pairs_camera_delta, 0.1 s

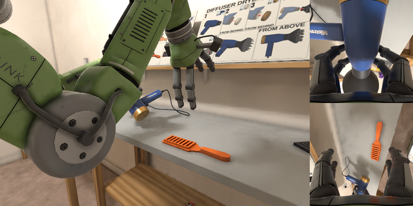R 121 -52 485, 40 67 62, -50 73 -47, 126, tips 18 -75 147, 18 74 147, -18 74 147, -18 -74 146. L -124 -23 827, 4 52 85, -80 52 -28, 68, tips 18 43 146, 18 -42 146, -18 -33 146, -18 35 146. Base. Camera 293, -4 -97 -22

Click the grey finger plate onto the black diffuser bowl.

R: position x=+0 y=+0 z=-1 thumb thumb_x=+0 thumb_y=+1 thumb_z=+0 index index_x=+0 index_y=+0 index_z=-1 middle middle_x=+0 middle_y=-1 middle_z=-1 ring ring_x=+0 ring_y=+0 ring_z=+0 | L: position x=-5 y=+0 z=+1 rotation rx=-7.0 ry=-2.6 rz=-1.1 grip=-15 thumb thumb_x=+0 thumb_y=-28 thumb_z=-6 index index_x=+1 index_y=+41 index_z=-12 middle middle_x=+1 middle_y=+40 middle_z=-15 ring ring_x=+1 ring_y=-41 ring_z=-15 | base forward=+0 left=+0 turn_left=+0.0
